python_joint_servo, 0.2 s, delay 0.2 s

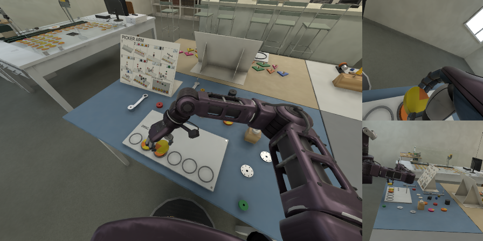R joints 80 15 -83 112 98 -64 -25, 317 121 112, 0 0 -100, -47 88 0, 44, tips 13 10 104, 20 67 105, 5 67 105, -9 35 47, -18 35 43. Torso joints 636. Base. Camera 126 12 512, 62 12 -78, 19 -98 0
arm.servo_j([1.398, 0.270, -1.446, 1.961, 1.708, -1.112, -0.435])
arm.gripper.move(0.044)
arm.move_thumb(0.013, 0.010, 0.104)
arm.move_index(0.020, 0.067, 0.105)
arm.move_middle(0.005, 0.067, 0.105)
arm.move_ring(-0.009, 0.035, 0.047)
arm.move_little(-0.018, 0.035, 0.043)
torso.move(0.636)
base.move(0.000, 0.000, 0.000)

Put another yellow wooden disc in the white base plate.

arm.servo_j([1.399, 0.267, -1.447, 1.959, 1.707, -1.112, -0.434])
arm.gripper.move(0.030)
arm.move_thumb(0.014, 0.029, 0.101)
arm.move_index(0.019, 0.057, 0.104)
arm.move_middle(0.005, 0.057, 0.103)
arm.move_ring(-0.009, 0.036, 0.047)
arm.move_little(-0.018, 0.034, 0.044)
base.move(0.006, -0.047, 0.038)
